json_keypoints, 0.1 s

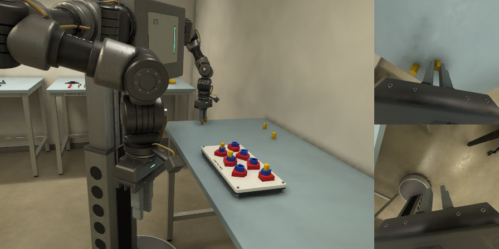R 344 -477 1006, 0 0 -100, -4 -100 0, 20. L 85 586 882, 1 0 -100, -38 -93 0, 13. Base. Camera 614 -898 1357, -37 88 -31, 91 40 4
{"right": {"points": [344.5, -477.1, 1126.0, 345.3, -457.2, 1006.0, 343.7, -497.4, 1006.1]}, "left": {"points": [84.5, 586.7, 1002.3, 79.1, 571.1, 882.3, 91.6, 601.8, 882.3]}, "base": [0.0, 0.0, 0.000]}

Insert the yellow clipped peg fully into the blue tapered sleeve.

{"left": {"points": [85.6, 586.7, 1010.2, 80.7, 572.5, 890.2, 92.1, 600.5, 890.2]}}
